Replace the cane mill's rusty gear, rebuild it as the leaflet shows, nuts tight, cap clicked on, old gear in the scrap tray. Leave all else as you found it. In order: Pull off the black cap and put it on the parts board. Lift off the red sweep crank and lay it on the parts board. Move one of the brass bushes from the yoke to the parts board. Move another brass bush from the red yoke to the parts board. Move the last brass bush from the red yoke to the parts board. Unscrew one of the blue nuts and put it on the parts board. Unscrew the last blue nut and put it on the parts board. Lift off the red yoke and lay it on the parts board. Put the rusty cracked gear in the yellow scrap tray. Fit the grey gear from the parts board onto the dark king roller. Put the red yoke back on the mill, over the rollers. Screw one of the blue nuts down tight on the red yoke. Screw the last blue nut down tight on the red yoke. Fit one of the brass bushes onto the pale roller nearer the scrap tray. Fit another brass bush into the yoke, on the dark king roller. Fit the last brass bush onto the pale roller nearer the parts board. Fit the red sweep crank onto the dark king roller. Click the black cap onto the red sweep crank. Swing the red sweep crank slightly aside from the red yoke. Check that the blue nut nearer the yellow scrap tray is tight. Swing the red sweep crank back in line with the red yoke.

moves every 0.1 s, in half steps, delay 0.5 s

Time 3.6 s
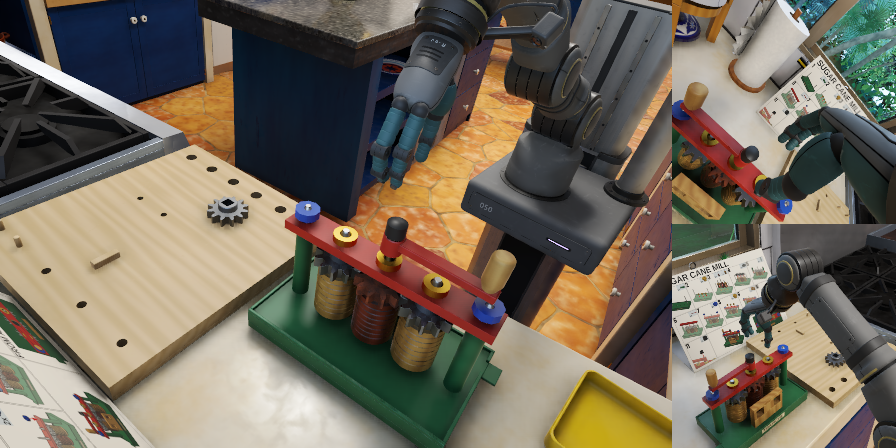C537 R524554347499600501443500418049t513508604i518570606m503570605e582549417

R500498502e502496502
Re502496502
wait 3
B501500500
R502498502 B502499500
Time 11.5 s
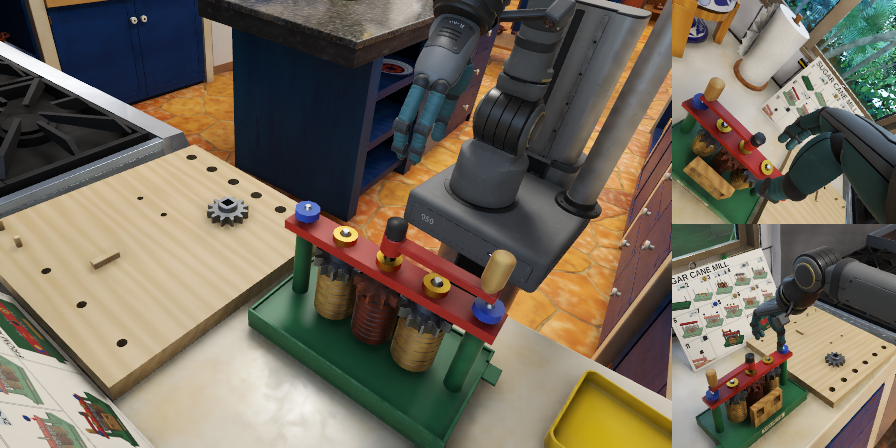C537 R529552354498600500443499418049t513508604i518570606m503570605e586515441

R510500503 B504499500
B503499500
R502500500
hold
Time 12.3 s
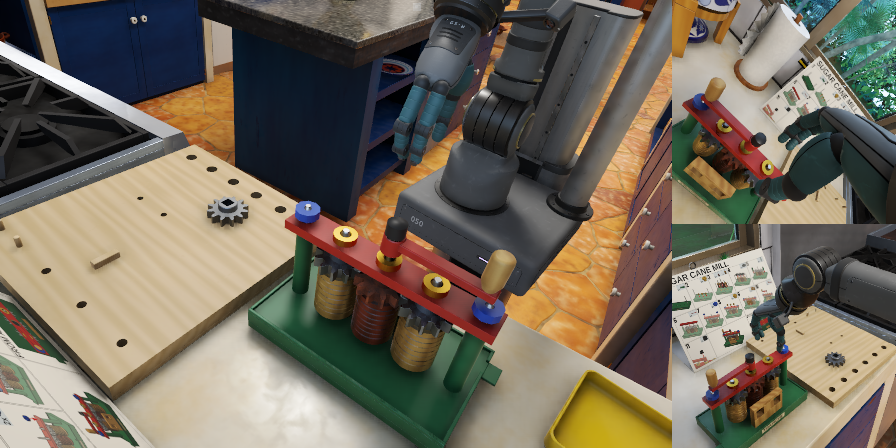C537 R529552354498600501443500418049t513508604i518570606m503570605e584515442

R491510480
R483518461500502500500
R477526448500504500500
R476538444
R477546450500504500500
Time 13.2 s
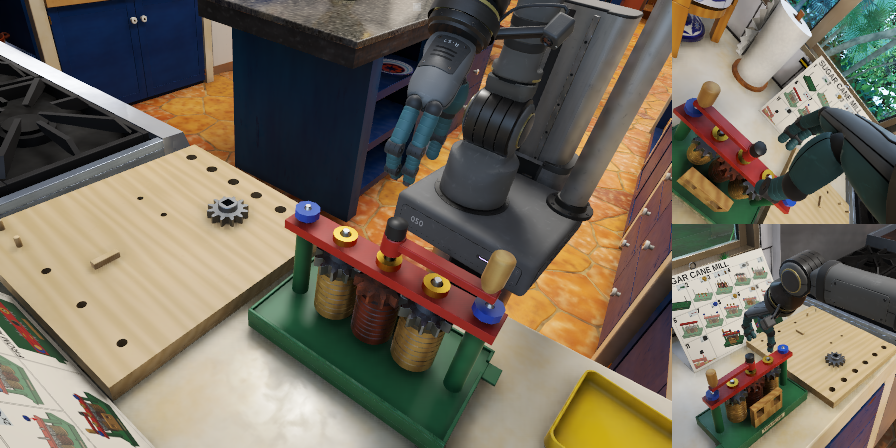C537 R526555348498600501442500418050t513508604i518570606m503570605e581515438

R498524500
hold
hold
hold
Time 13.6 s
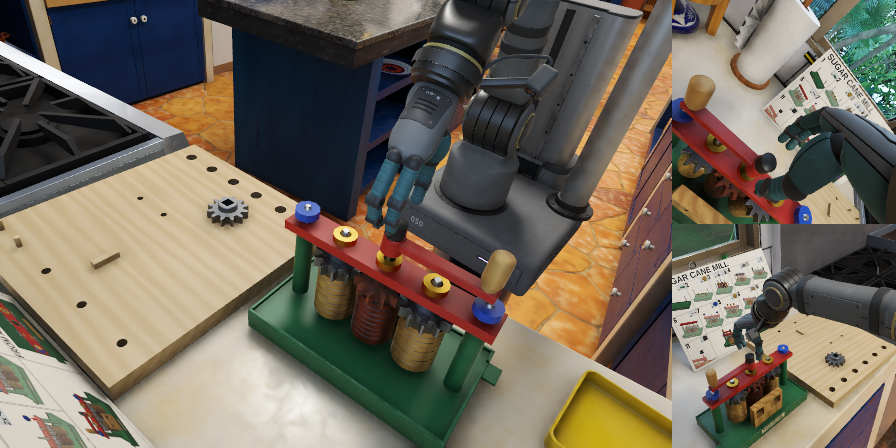C537 R524565341499600501441500419050t513508604i518570606m503570605e576515431

Rt500505500i500498500m500497500
Rt500507500i500496500m500495500
Rt500507500i500496500m500495500
Rt500505500i500495500m500495500
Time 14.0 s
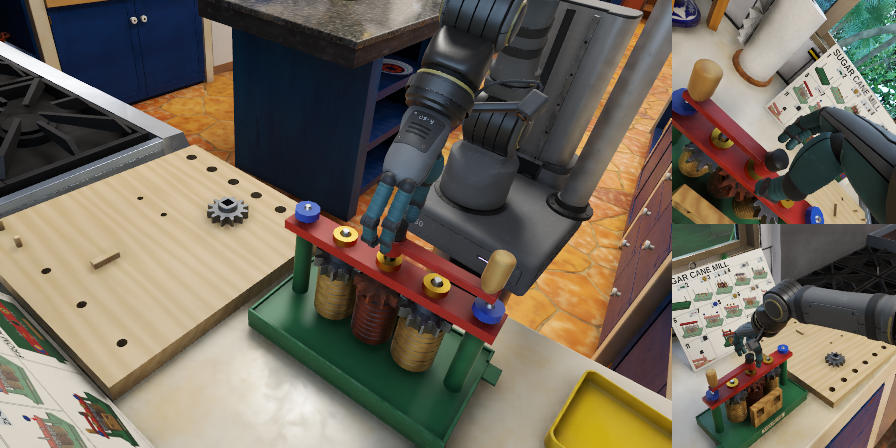C537 R524569341498600501441500419050t513508604i518570606m503570605e576516431

Rt500504500i500495500m500495500
Rt500504500i500494500m500495500
Ri500494500m500495500
Rt500504500i500494500m500495500
Rt500504500i500494500m500495500
Rt499504500i500494500m500495500
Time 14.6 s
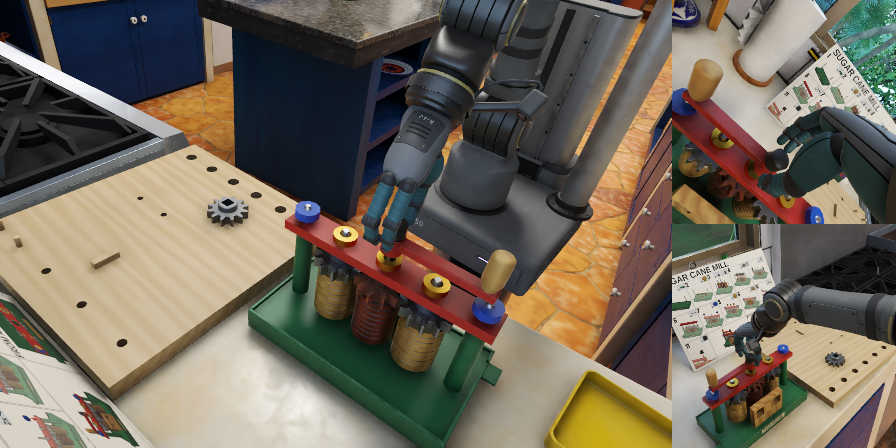C537 R524569341498600501441500419038t513515604i517566606m504565605e576516431

Rt499504500i500494500m500495500
Rt500504500i500494500m500495500
Rt500505500i500498500m500495500
Rt500499500i500499499m500495500
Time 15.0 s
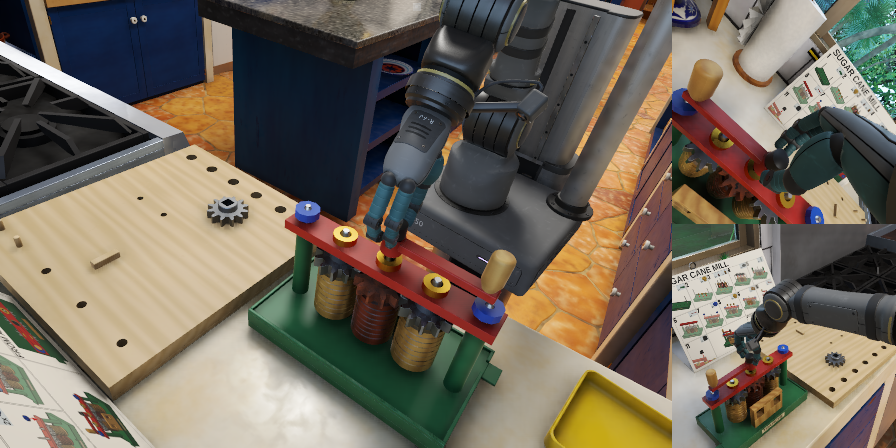C537 R524569341498600501441500419027t513519605i517559606m504559605e576516431

Rt501506498i500493498m500498499
Rt502518494i499485495m500495497
Rt503526490i499482493m500494496
hold
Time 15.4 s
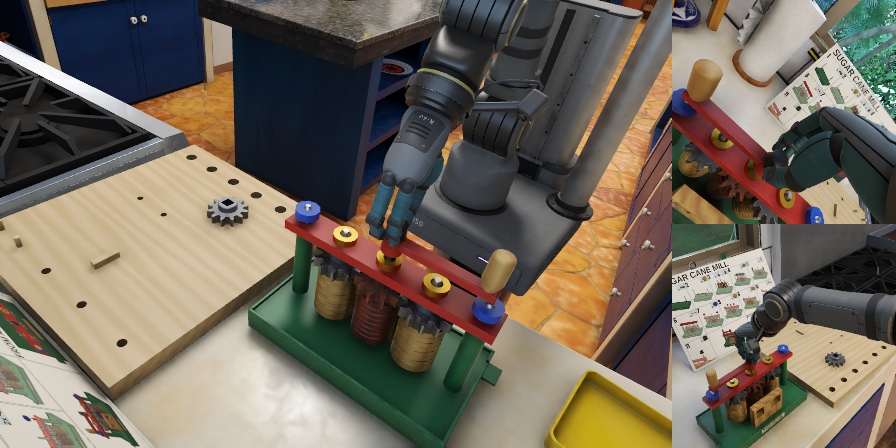C537 R524569341498600501441500419018t513523605i518553606m504553605e576516431

Rm501493497
Rt503525491i499483493
Rt503525490i499482493
R498498502t503526490
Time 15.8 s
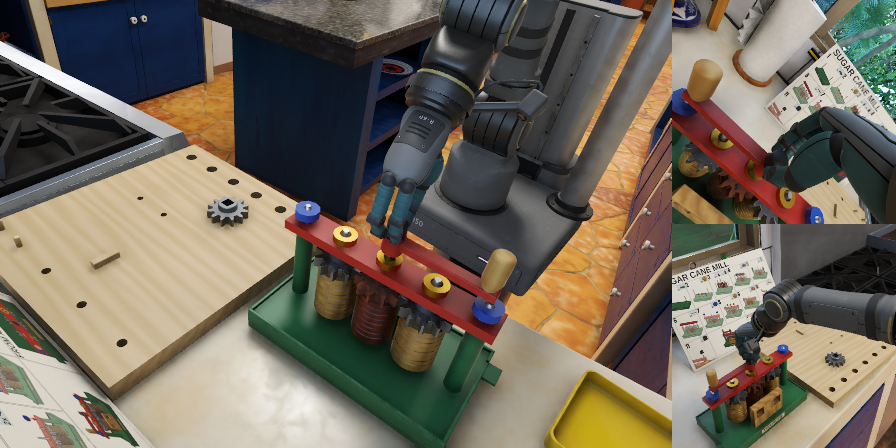C537 R524569341498600501441500419014t513524604i518551606m503550605e576516431

R498496502t503527489i499481492m500492496
R498494502
R500490500t503528488i500480491m500491496
R500488502t503531486i503477490m501491496
R500486502t503532485i500477489m501490496
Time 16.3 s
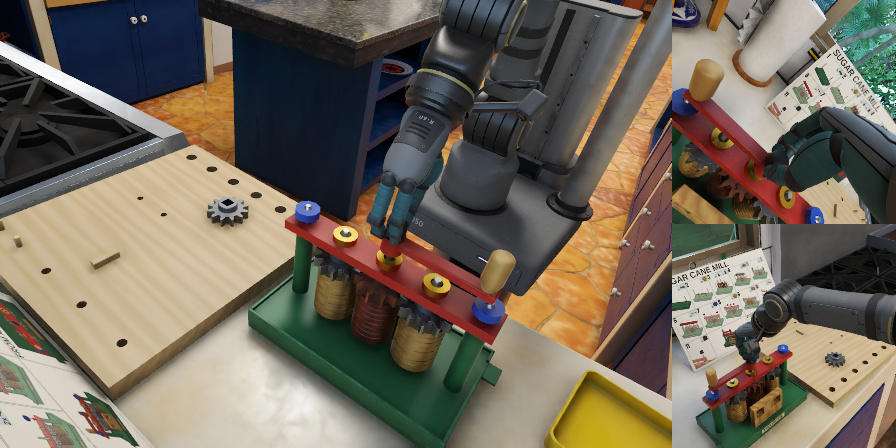C537 R524569341498600501441500419014t513525604i517551606m504551605e576516431

R498488500i496482491m501489495
R498488500t504524490i498487494m501489495
R498488500t505521492i498489495m501489495
R498488502
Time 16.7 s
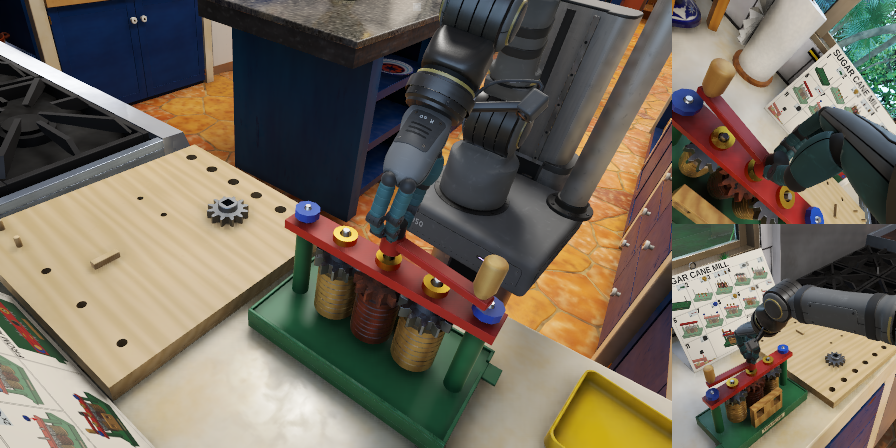C537 R524569341498600501441500419013t513525604i516551606m503550605e576516431

R498486502
R498488502
R500486500
R500488500
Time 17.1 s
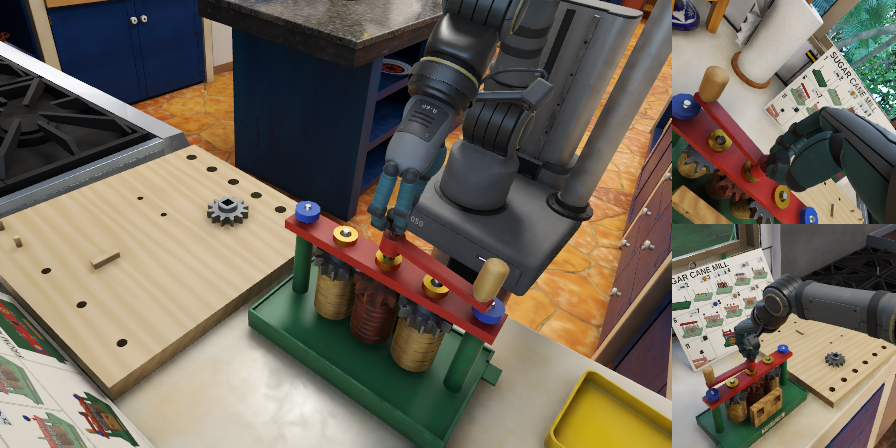C537 R524566341498600501441500419010t511527604i519547605m503552606e576516431

R500488500
R498490500
hold
R498496500
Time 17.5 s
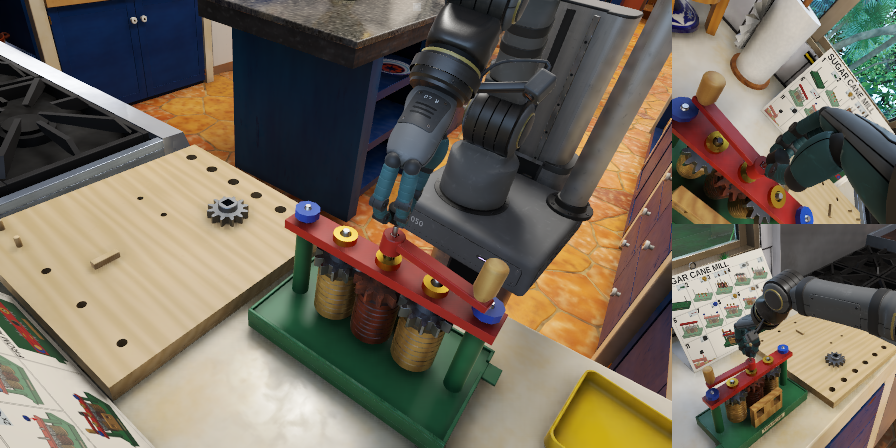C537 R524564341498600501441500419011t512526604i519548605m503552605e576515431

hold
hold
R495498505t504517494i498490496m501490496
R488498512t503515496i498491497m501491496
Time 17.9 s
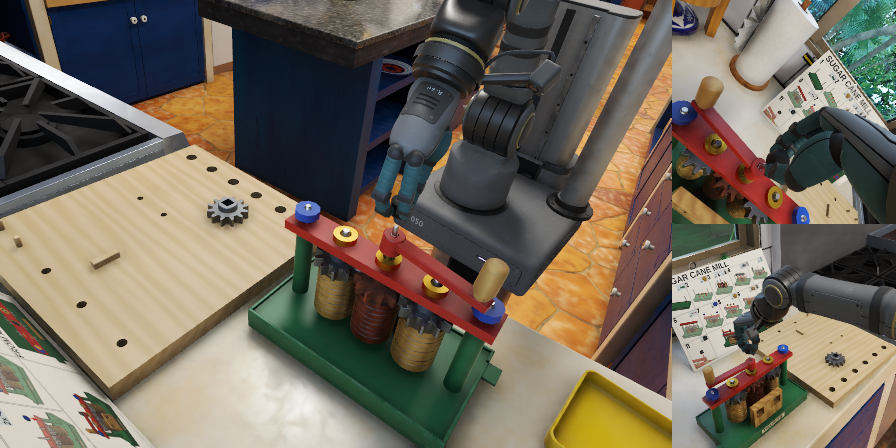C537 R524562341498600501441500419011t512526604i519548605m503552605e576515431

R478496523t503513496i498493497m501492496
R469496536500502500500t502512497m500493497
R456494550t501512497i499494498m500494498
R447492561500504500500t500511497i499495498m500495498
R435492571
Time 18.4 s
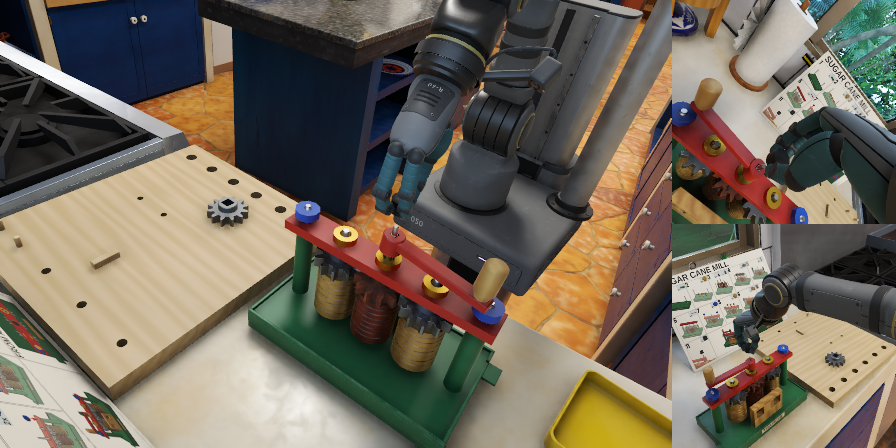C537 R524562341498600501441500419011t513526604i519548605m503552605e576515431

R430496577500504500500
R427504582500504500500t500510497
R429514583500504500500t499509497
R433526583500504500500
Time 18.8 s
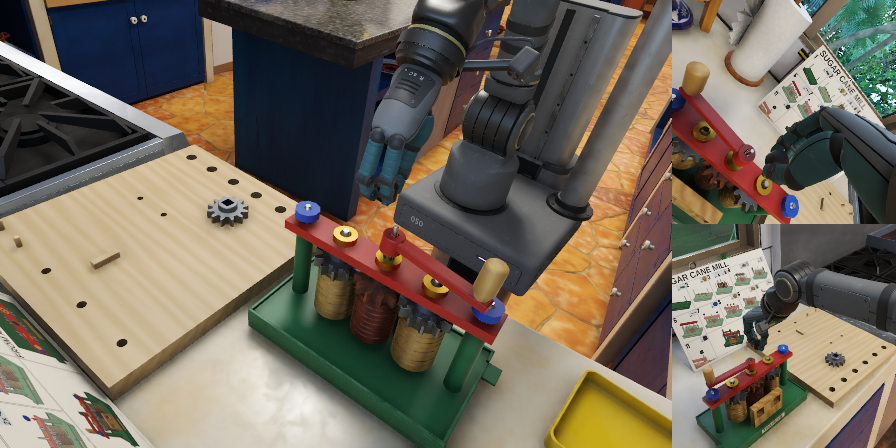C537 R519561347498600501441500420012t514525605i518548605m503551605e577515433

R440540580500504500500t499511497
R447556573502506500500t500512496i499494498m501494497
R457572562t500514496i499493498
R467586548502504500500
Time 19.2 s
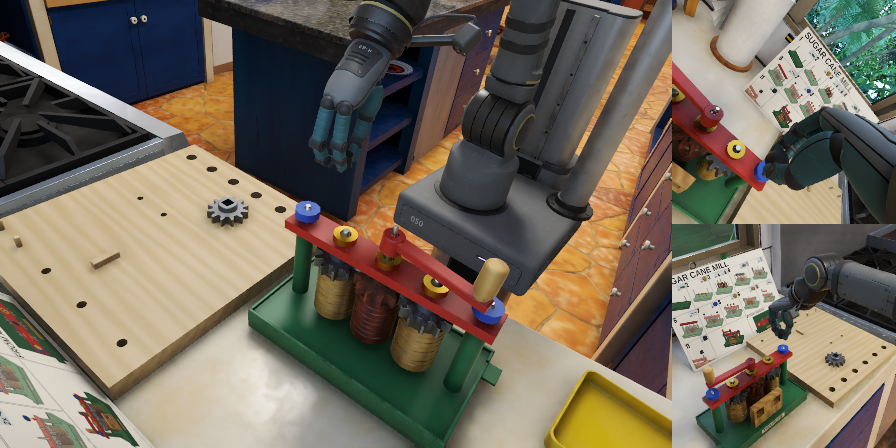C537 R507561360498600501439499421012t514525605i518549605m503551605e577515436

R479598533500504500500t500509498i500496499m500495498
R487606520
R493608509500504500500
R497602504500504500500
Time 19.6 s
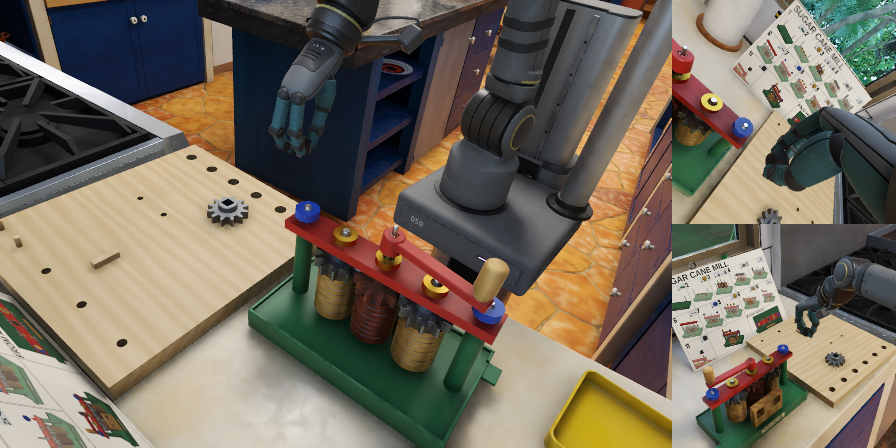C537 R497567374499600500437499422012t513525604i518549605m503551605e576515437

R498594500500504500500
R500580500500504500500
R498566500
R500546502
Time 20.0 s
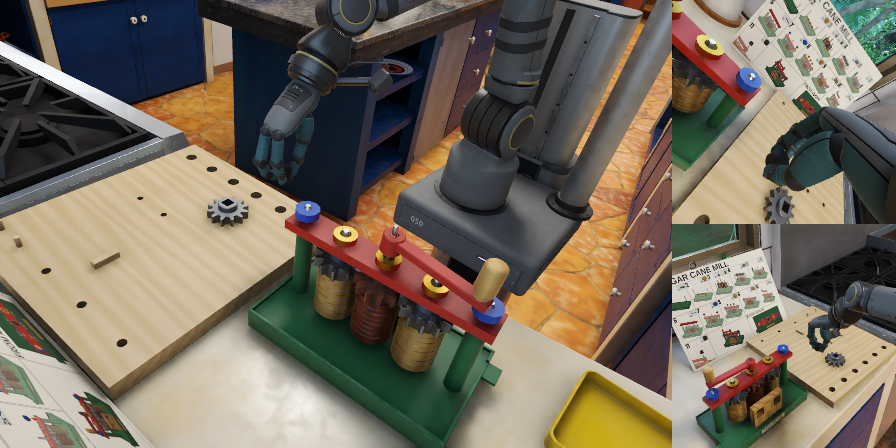C537 R492583381499600501435500424013t513525604i518549605m503551605e574515436

R500530500500502500500
hold
hold
R498500500
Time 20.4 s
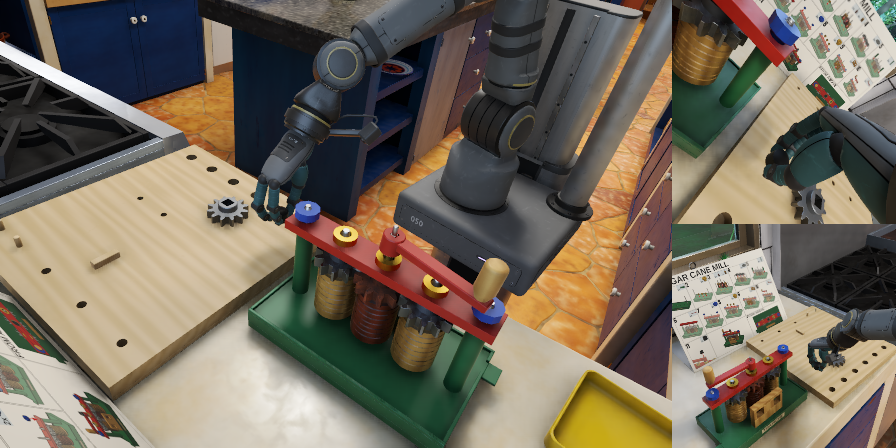C537 R492600381499600501433500425013t513525605i518549605m503551605e568517432

hold
hold
hold
hold
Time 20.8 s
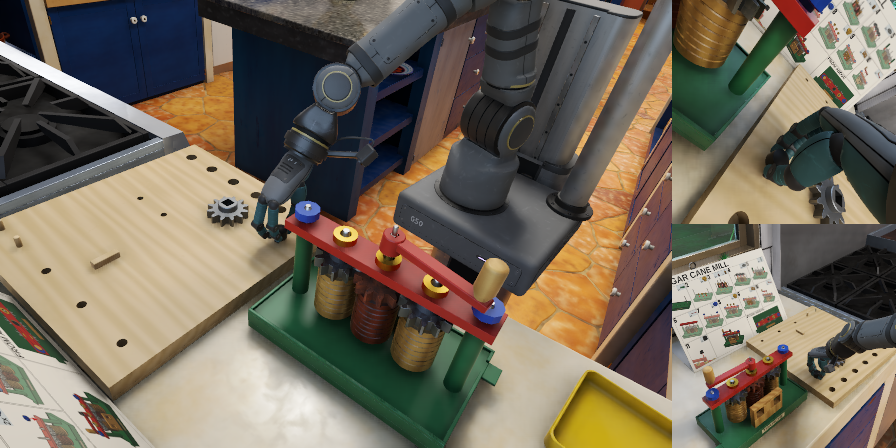C537 R492607381499600501432500426013t513525605i518549605m503551605e566517431

R500504500
R500506500
R500510500
R498510500t499509497m501495498
R498510500
R500510500
R500500500
Rt500511497
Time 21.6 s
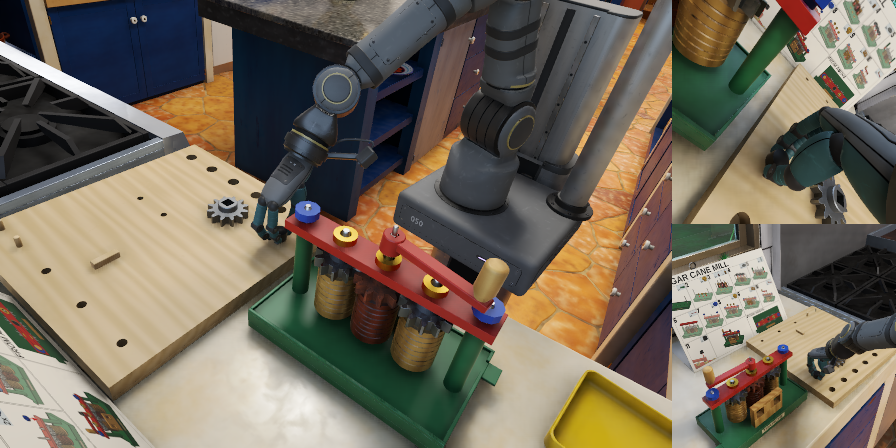C537 R492608381499600501432500426013t513525605i518549605m503551605e565517431

hold
hold
Ri499495498
hold
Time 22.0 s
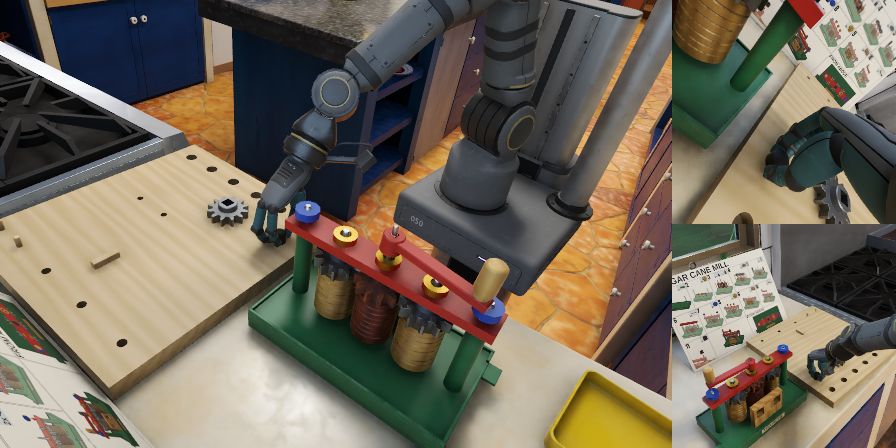C537 R492609381499600501432500426013t513525604i518548605m504551605e564518430

Rt500508498i499496499m500496498
Rt500503500i500499500m500498500
Rt500499500i500501500m500501500
Rt500499500i500502500
Rt500498500i500502500m500502500
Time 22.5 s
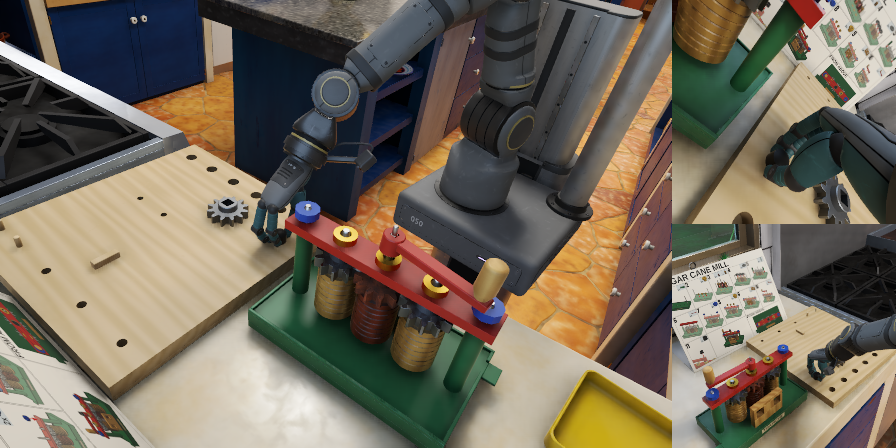C537 R492609381499600501432500426013t512525604i518549605m504552605e565518430

Rt500498500i500503500m500503500
Rt500494500i500508500m500507500
Rt501487500i500517500m500512500
Rt501486499i500519499
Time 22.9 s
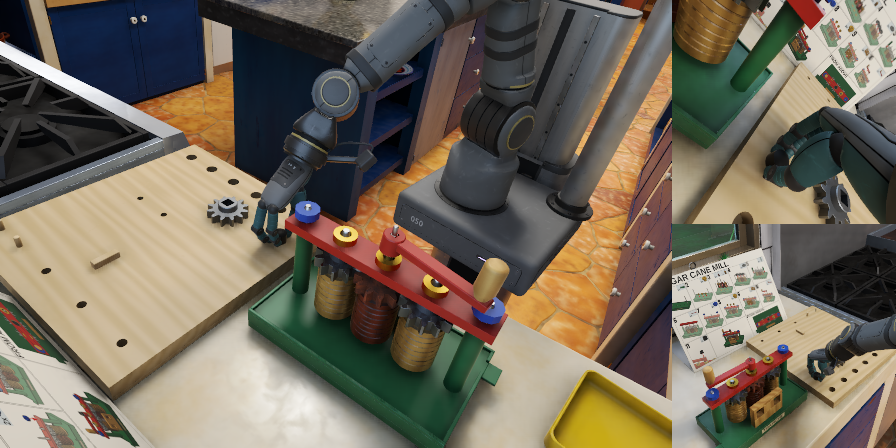C537 R492609381499600501432500426014t512524605i518549605m503552605e565518430

Rt500491500i500516499m500507500
Rt500499500i500507499
Rt500503500i500498500m500502500
Ri500494501
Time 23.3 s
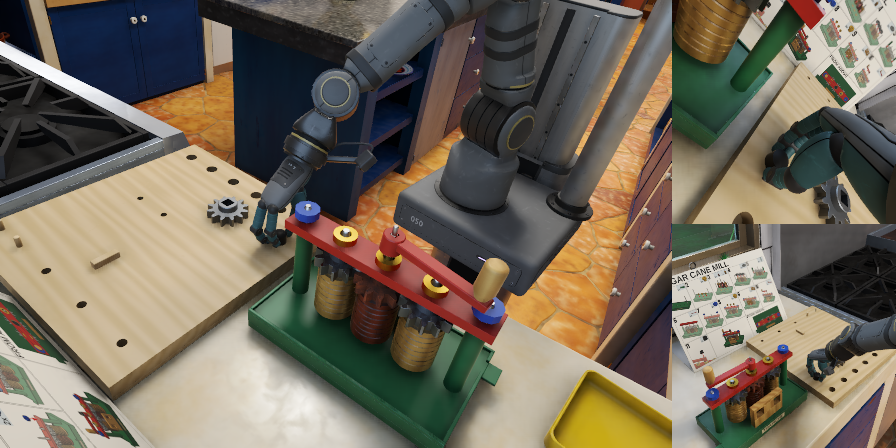C537 R492609381499600501432500426018t512522604i518551605m503555605e565518430

Rt500502500
hold
hold
Ri500499500
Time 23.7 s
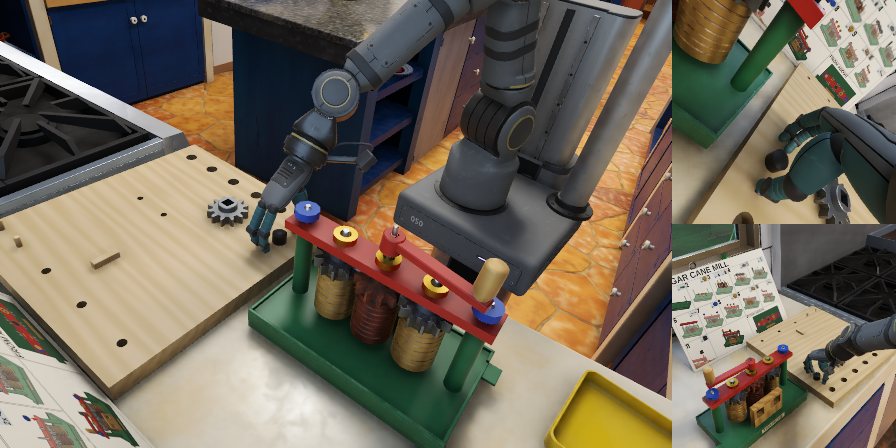C537 R492609381499600501432500426047t513509604i518572604m503565605e565518430

Rm500499500
Ri500499500
hold
Ri500498500
hold
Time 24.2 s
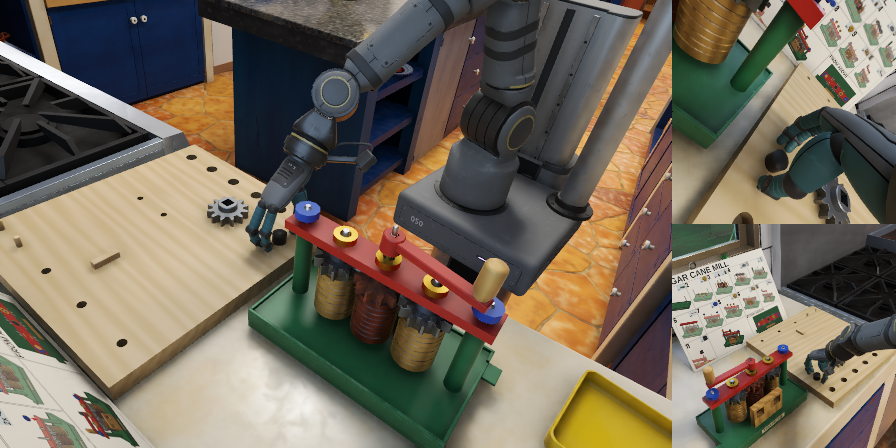C537 R492609381499600501432500426041t513513604i518566605m503566605e565518430

hold
R498496500
R500488500
R500472500
R500456500i500501500
R498438500
R496424497
R496408499
R498396500
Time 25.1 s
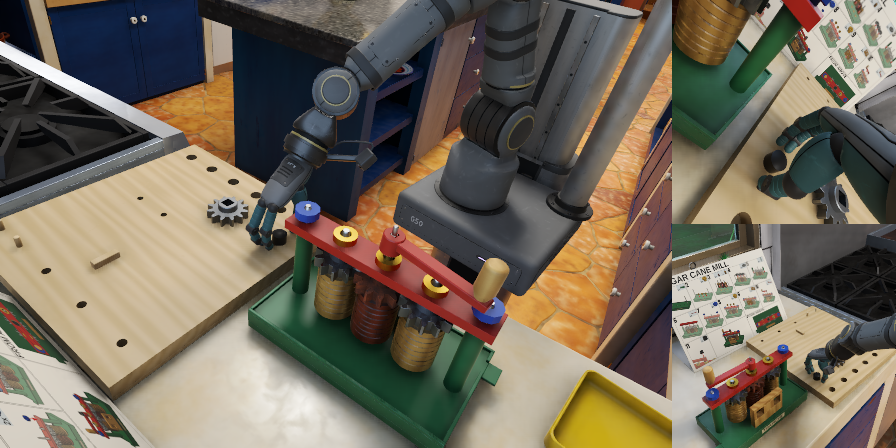C537 R492608381499600501432500426040t513513604i518565605m503566605e565518431

R500386500
R505384497
R515388482500502500500
R527396466
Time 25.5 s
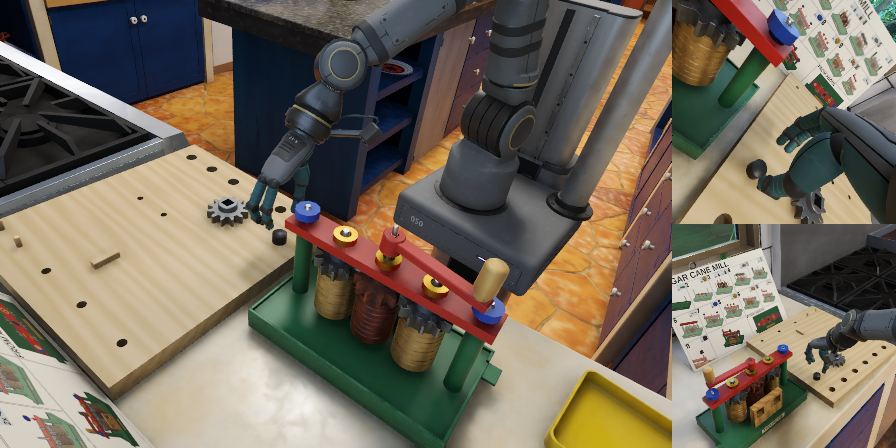C537 R492597381499600501432500426040t513513604i518565605m503566605e569516433

R542414446
R555434429
R567460417
R570476409
